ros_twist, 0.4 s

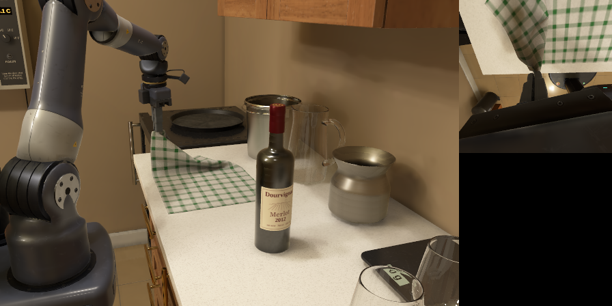R 337 388 150, 2 5 -100, 24 -97 -4, 2. Camera 171 -780 480, 29 90 -33, 95 -31 1

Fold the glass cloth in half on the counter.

twist: {linear: {x: -0.001, y: -0.150, z: 0.013}, angular: {x: 0.08, y: 0.00, z: -0.66}}
gripper: {position: 0.000}
